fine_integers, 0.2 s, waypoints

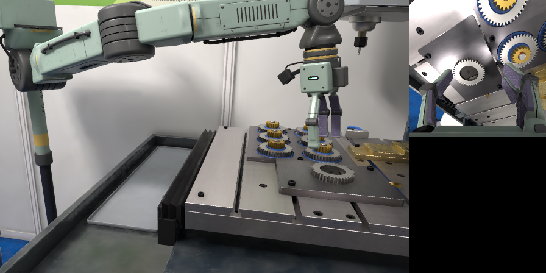R 923 -109 933, 15 -8 -99, 47 88 0, 90. Base. Camera 774 -747 1111, -14 95 -29, 99 16 4
92267,-10946,93256,7237,28836,-594,9047,0,0,0

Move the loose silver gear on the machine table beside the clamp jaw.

89965,-6670,95539,6558,29448,-489,12000,4,1,-1
